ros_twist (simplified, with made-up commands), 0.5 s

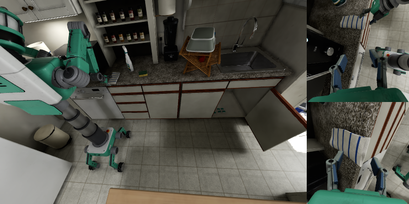R 424 -194 917, 66 1 -75, -75 0 -66, 72. L 376 48 1105, 32 -49 -81, -91 -41 -10, 60. Base. Camera -465 -813 1581, 65 14 -75, 8 -99 -12

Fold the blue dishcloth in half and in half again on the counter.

right_twist: {linear: {x: 0.043, y: 0.001, z: -0.054}, angular: {x: 0.00, y: -0.24, z: 0.00}}
right_gripper: {position: 0.069}
left_twist: {linear: {x: 0.000, y: 0.000, z: 0.000}, angular: {x: 0.00, y: 0.00, z: 0.00}}
left_gripper: {position: 0.060}
cmd_vel: {linear: {x: 0.000, y: 0.000}, angular: {z: 0.000}}
